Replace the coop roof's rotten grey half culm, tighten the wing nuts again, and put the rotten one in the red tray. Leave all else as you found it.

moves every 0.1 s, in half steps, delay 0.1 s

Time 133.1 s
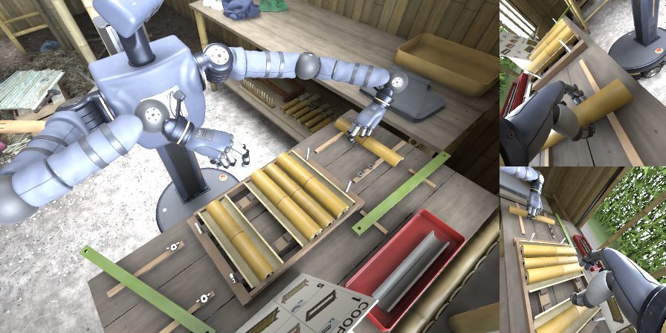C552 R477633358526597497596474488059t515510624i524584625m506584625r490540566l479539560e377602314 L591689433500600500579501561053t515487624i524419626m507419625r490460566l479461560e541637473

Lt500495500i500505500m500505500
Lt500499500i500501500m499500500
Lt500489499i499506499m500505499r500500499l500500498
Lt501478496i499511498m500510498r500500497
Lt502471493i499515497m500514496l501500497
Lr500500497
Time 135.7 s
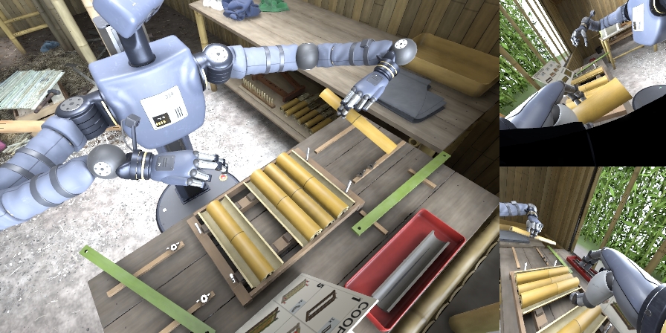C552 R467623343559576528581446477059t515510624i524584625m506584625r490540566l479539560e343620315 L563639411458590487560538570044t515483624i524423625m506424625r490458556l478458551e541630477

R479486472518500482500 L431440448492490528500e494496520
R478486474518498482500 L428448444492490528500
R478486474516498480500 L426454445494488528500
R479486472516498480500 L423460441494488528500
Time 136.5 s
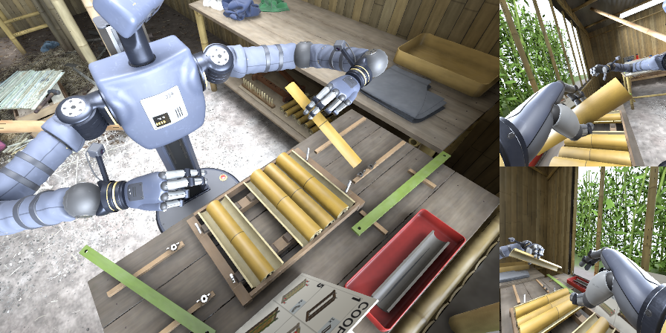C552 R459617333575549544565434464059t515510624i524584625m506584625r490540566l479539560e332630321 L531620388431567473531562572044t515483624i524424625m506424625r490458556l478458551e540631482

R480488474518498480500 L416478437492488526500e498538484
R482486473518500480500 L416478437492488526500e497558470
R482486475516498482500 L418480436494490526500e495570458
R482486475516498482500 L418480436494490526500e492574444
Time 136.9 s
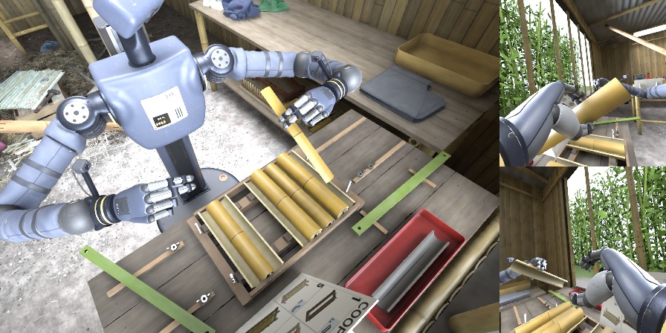C552 R455613327581532550555430456059t515510624i524584625m506584625r490540566l479539560e331644324 L512615374421551465514569571044t515483624i524424625m506424625r490458556l478458551e540639478

R482488473518498480500 L416478437492488526500e486572440
R482488475518498480500 L416476437492488526500e489552441
R482488475516498482500e524562523 L416478437493488524500
R483490479515498484500e528558522 L414480437493488524500
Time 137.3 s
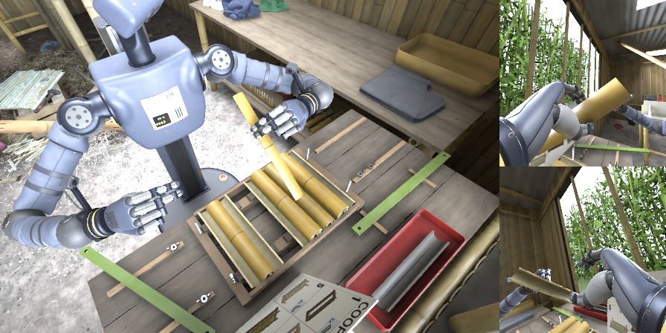C552 R451609322583514554546429447059t515510624i524584625m506584625r490540566l479539560e333657328 L494609360416533458495573568044t515483624i524424625m506424625r490458556l478458551e538652465

R486492483511500487500e525548519 L414478437494488526500
R491492488508500490500 L414478435494490526500
R494494491506500492500 L414478435491490525500
R497498495505500495500 L419480442493490522500
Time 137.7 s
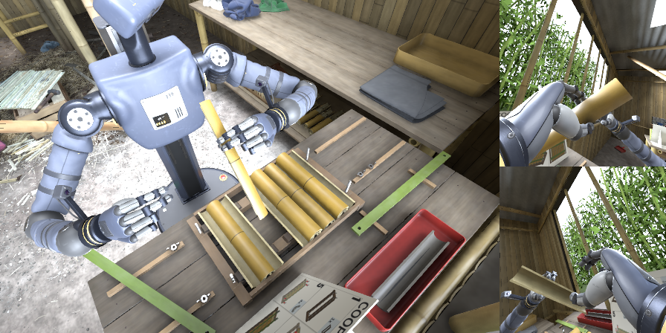C552 R448607318583501555540429442059t515510624i524584625m506584625r490540566l479539560e339668333 L473603344414512450474573563044t515483624i524424625m506424625r490458556l478458551e539650448

L429482450494490520500e514426433
L448488460495490515500e506446443
L468496475498494509500
L485498487499496504500
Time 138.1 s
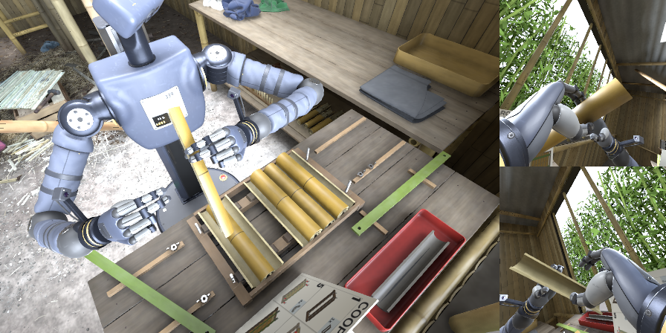C552 R448607317583500555539429441059t515510624i524584625m506584625r490540566l479539560e339668333 L461600336416500446462571560044t515483624i524424625m506424625r490458556l478458551e540640436

R500498502
hold
L500500500
hold
hold
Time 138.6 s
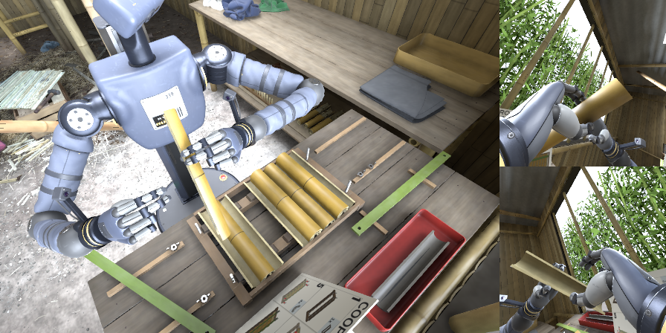C552 R448607318583500555539429441059t515510624i524584625m506584625r490540566l479539560e339668333 L461600335417500445461571559044t515483624i524424625m506424625r490458556l478458551e540639435

hold
R515500511498502502500t500504500i500498500m500498500
R530498522497504505500t500509500i500496500m500496500r500500498l500500498
R540498530497506505500t500504500i500498500m500498500r500500499l500500499
R542498533497506505500t500498500i500501500m500501500r500500501l500500501
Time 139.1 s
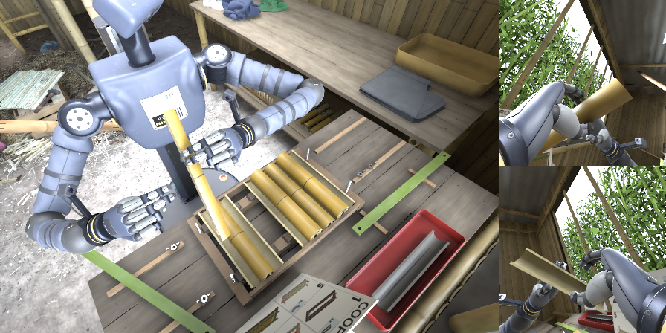C552 R451607320584502554539430441053t515514624i524582625m506582625r490540566l479539559e339666332 L461600335417500445461571559044t515483624i524424625m506424625r490458556l478458551e540639434

R537500529497504505500i500501500m500501500r500500501l500500501
R529500520
R526500515
R522500514t500499500
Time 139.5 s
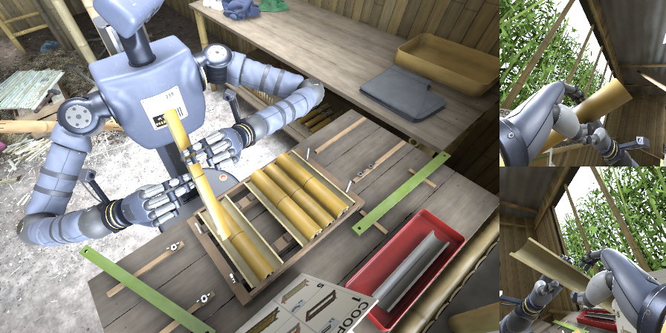C552 R459607325586505551540430441055t515512624i524582625m506582625r490540566l478539560e341661327 L461600335417500445461571559044t515483624i524424625m506424625r490458556l478458551e540639434

R512502510
hold
R500500500
hold
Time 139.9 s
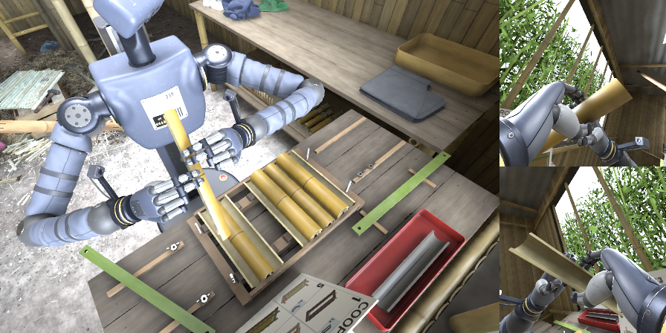C552 R462607327586505551540430441056t515511624i524582625m506582625r490540566l478539560e343660326 L461600335417500445461571559044t515483624i524424625m506424625r490458556l478458551e540639434

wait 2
Rt500505500i500495500m500495500
hold
Rt500505500i500495500m500495500
Rt500504500i500495500m500495500
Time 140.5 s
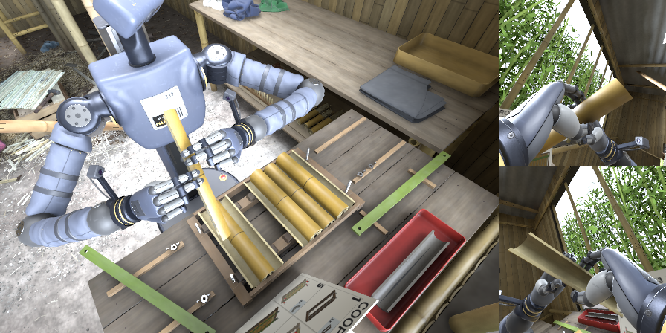C552 R462607327586505551540430441049t515515624i524578625m506578625r490540566l478539560e343660326 L461600335417500445461571559044t515483624i524424625m506424625r490458556l478458551e540639435

Rt500499500i500499500m500499500
Rt500508499i500497500m500497499r500500499l501500499
Rt501517497i499493499m500493498r500500497l501500497
Rt501523495i499490498m500490497
Rt502521496i499490498r500500497l501500497
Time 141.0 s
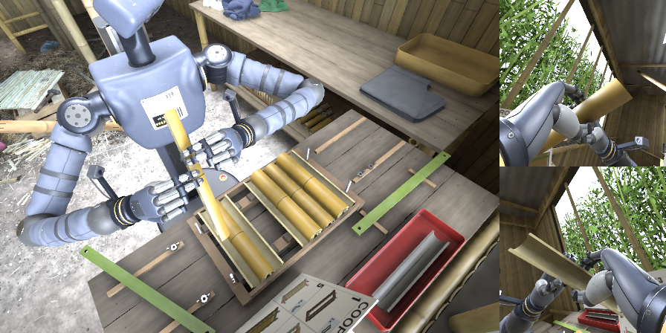C552 R462607327586505551540430441045t515516624i524576626m506576625r490540565l479539558e343660326 L461600335417500445461571559044t515483624i524424625m506424625r490458556l478458551e540639435

Rt502522496i499488498m500488497r500500497
Rr500500497l500500498
Rr500500497l500500498
Rr500500497l500500498
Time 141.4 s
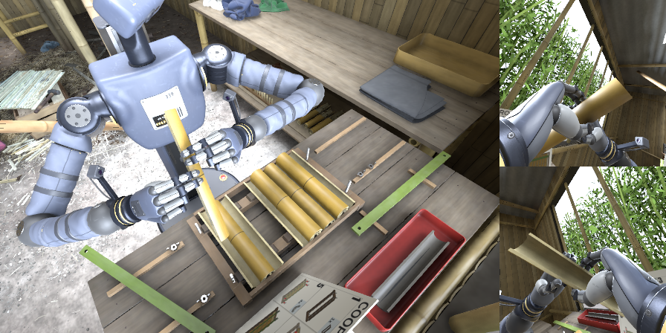C552 R462607327586505551540430441043t515517624i524575625m507575625r490540561l479539555e343660326 L461600335417500445461571559044t515483624i524424625m506424625r490458556l478458551e540639434

Lt501485498i499508499m500507498
Rr500501498l500501498 Lt501500500i500501500m500501500
Lt500501500i500498500m500499500
Lt500502500i500497500m500497500
Rr499501499l500501499 Lt500502500i500496500m500496500
Lt500507500i500494500m500493500r500501502l500501501
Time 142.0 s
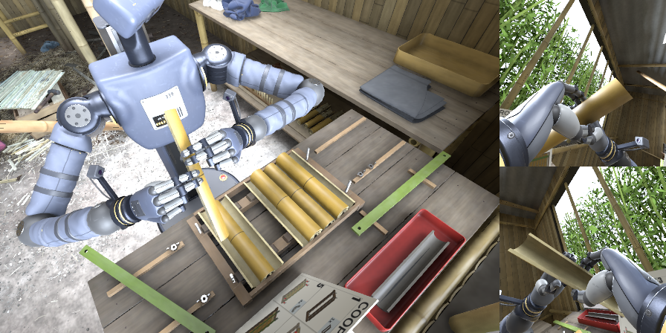C552 R462607327586505551540430441043t515517624i524575625m507575625r490541557l479540552e343660326 L461600335417500445461571559049t515486624i524422625m506422625r490458556l478458551e540639434

Lt500505500i500496500m500495500r500503503l500500503
Rt502523495r500502499l500501499 Lt500503500r500501506l500501504
Lr500500504
Lt500499500r500500503l501502504
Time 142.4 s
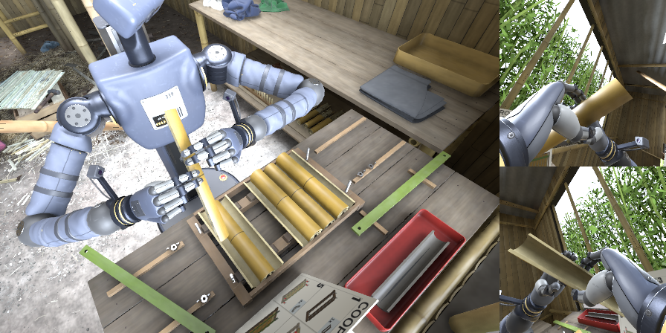C552 R462607327586505551540430441043t515517624i524575625m507575625r490542556l478542551e343660326 L461600335417500445461571559060t515491624i524417625m506416625r490460560l478459554e540639435

Lr500500502
Lr500500502l501501503
Lr500500502
Lr500500502
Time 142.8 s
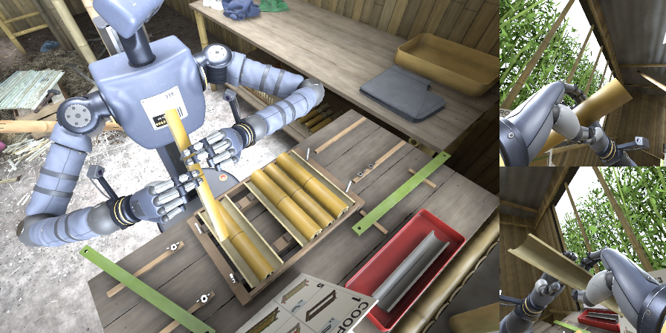C552 R462607327586505551540430441043t515517624i524575625m507575625r490543556l478542550e343660326 L461600335417500445461571559059t515491624i524417625m506416625r490460565l479461559e540639435

Ll500500501
L508500506
L524498517
L541502528m500501500
L551506534
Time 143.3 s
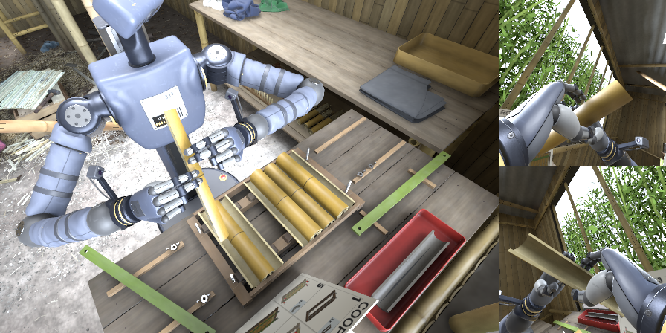C552 R462607327586505551540430441043t515517624i524575625m507575625r490543556l478542550e343660326 L463600337417500445461571559059t515490624i524417625m506416625r490460566l479461560e540640437

R505504503497498503500 L555512533501504494500t500499500
R511514504489494507500 L556520530504508481500e472590539
R522526505480490513500 L561536527507510470500i500501500e468582530
R535538511469484519500e531482481 L563548527510514461500
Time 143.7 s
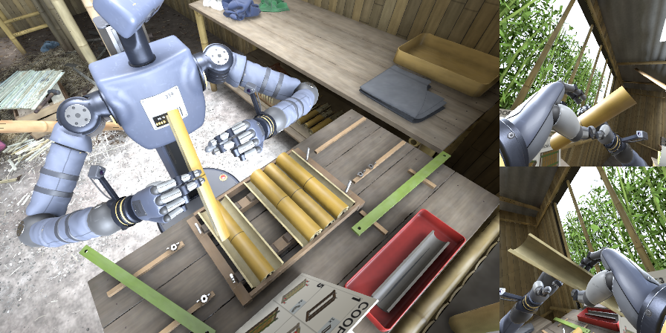C552 R463609328584509553543429445043t515517624i524575625m507575625r490543556l478542550e344660325 L475603344416506447467572561058t515490624i524417625m506417625r490460566l479461560e538653448

R542548515465480524500 L563556527510518455500t500499500m500501500
R544552515463480525500 L563558527510518453500
R544552515461478525500 L561558525510518453500t500497500i500501500m500501500
R545552517461478525500 L559558526512518452500t500499500
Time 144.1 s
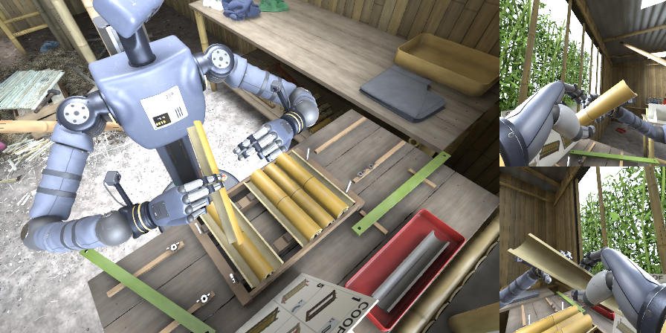C552 R471620331573536558560426469043t515517624i524575625m507575625r490543556l478542550e352656321 L488615350417537458497573568057t515489624i524417625m506417625r490460566l479461560e535659452

R543552517461480527500 L559558526512518452500
R541554517461480527500 L559560526512518452500
R538554516461478525500 L557560524512518452500m500501500
R538556516461478525500 L557560524512516452500
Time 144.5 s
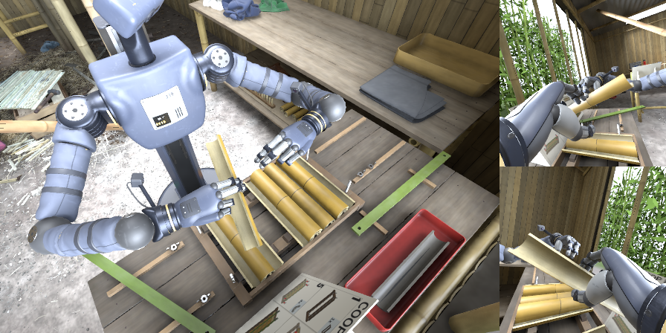C552 R480632334554565554576435501043t515517624i524575625m507575625r490543556l478542550e365649317 L502629356431566472530562572055t515488624i524418625m506418625r490460566l479461560e538653453

R536558514461480525500e559456489 L557560524512516452500t500499500i500501500
R534560515461480525500 L557560526512518452500
R532562515461478525500 L555562527510518453500t500497500i500501500m500501500
R532564515461478525500 L555562525510516453500t500499500
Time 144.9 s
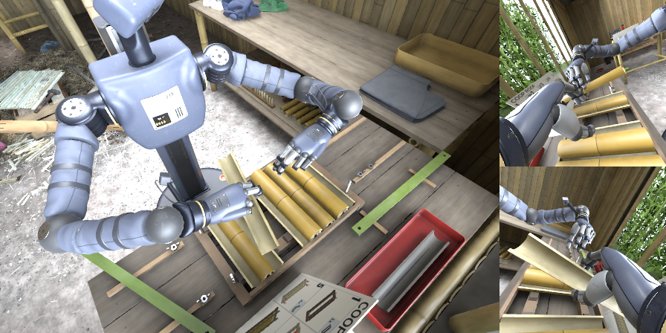C552 R488648337529589536584459534043t515517624i524575625m507575625r490543556l478542550e382640315 L517645363459590487561537570053t515487624i524419625m506419625r490460566l479461560e540647452

R530564516461478525500 L555562525512516452500e507478503
R528564516461480525500 L552558523510516455500e507478505
R524558515464482522500 L541548519508514463500
R519546510471484517500 L528534514506510474500
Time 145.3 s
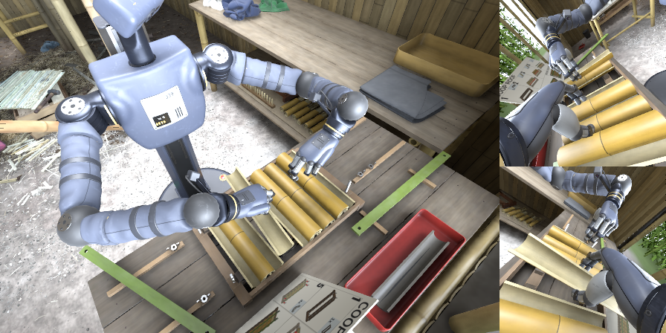C552 R493661339509598515583484554043t515517624i524575625m507575625r490543556l478542550e393635316 L528657367487599497575512565052t515486624i524419625m506420625r490460566l479461560e541643453

R512530506480490511500 L516520509505506485500
hold
R500502502 L500500500500500498500
hold
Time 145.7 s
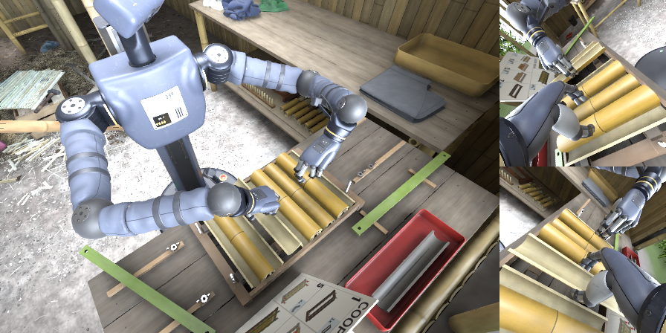C552 R495668340500600500579500561043t515517624i524575625m507575625r490543556l478542550e401632319 L533663370500600500579500561052t515486624i524419625m506420625r490460566l479461560e542643453

hold
hold
R500512498498500498500
R502526498495500495500
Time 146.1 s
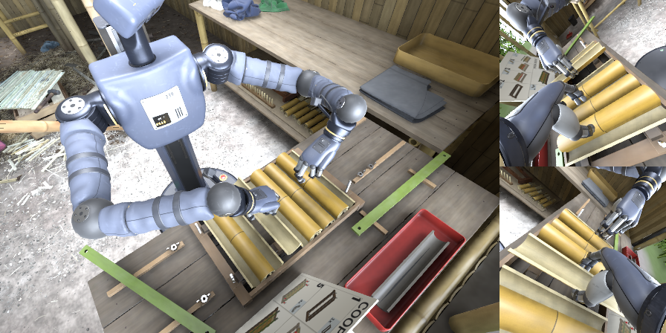C552 R496669341500600500579500561043t515517624i524575625m507575625r490543556l478542550e401633319 L533662370500600500579500561052t515486624i524419625m506420625r490460566l479461560e542643453

R502530498
R500526500498500498500
R500524500
R498522500
